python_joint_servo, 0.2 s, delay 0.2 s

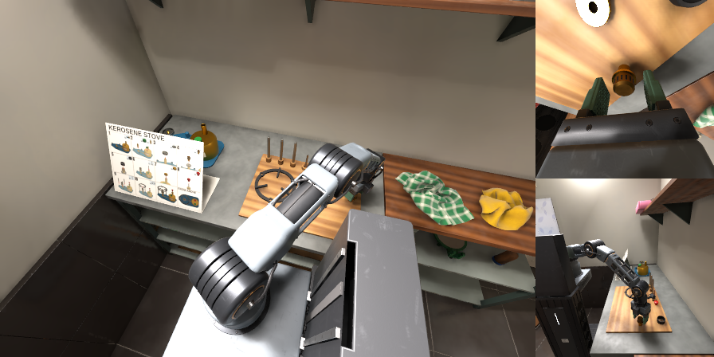R joints 121 72 57 0 51 -81, -244 -506 65, 0 0 -100, -64 -76 0, 54. Torso joints 594. Base. Head -75 52. Camera -41 94 835, 16 -59 -79, -97 -26 0
arm.servo_j([2.111, 1.260, 1.002, -0.002, 0.883, -1.410])
arm.gripper.move(0.054)
torso.move(0.594)
base.move(0.000, 0.000, 0.000)
head.move(-1.308, 0.909)

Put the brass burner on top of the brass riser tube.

arm.servo_j([2.113, 1.269, 1.002, 0.004, 0.869, -1.451])
head.move(-1.306, 0.909)
